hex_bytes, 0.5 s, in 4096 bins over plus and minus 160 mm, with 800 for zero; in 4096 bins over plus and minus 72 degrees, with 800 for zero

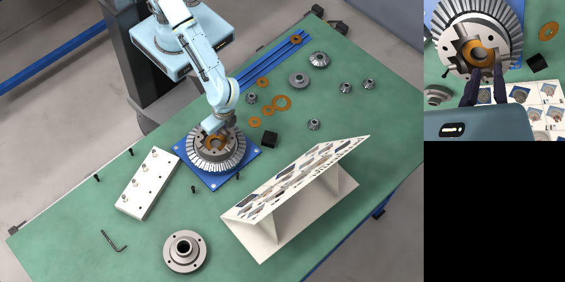R -13 1330 805, 0 100 0, 75 0 66, 24. Base. Camera 1453, -3 87 49, 100 4 0

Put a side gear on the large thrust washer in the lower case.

81F89B7CF80080080098B800800800
